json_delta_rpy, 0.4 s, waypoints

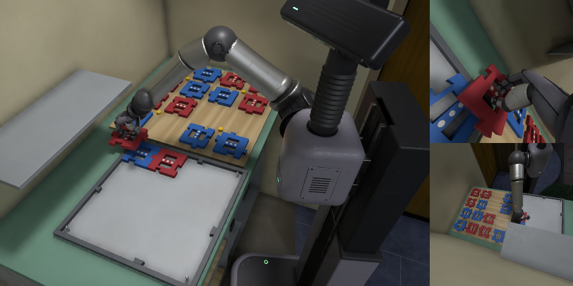R 605 -250 878, -2 -11 -99, 98 -21 0, 11, tips 12 28 104, 19 51 105, 4 51 104, -9 36 47. Base. Camera 236 582 1655, 6 -72 -69, -100 -9 0

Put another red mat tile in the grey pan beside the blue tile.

{"arm": {"position": {"x": 7.8, "y": 56.4, "z": -0.8}, "rotation": {"roll": 0.0, "pitch": 0.0, "yaw": 28.1}, "grip": 0.00, "thumb": {"thumb_x": 1.5, "thumb_y": 18.0, "thumb_z": -7.0}, "index": {"index_x": -1.3, "index_y": -9.3, "index_z": -2.8}, "middle": {"middle_x": 0.0, "middle_y": -8.5, "middle_z": -3.6}, "ring": {"ring_x": 0.0, "ring_y": 0.0, "ring_z": -0.1}}}
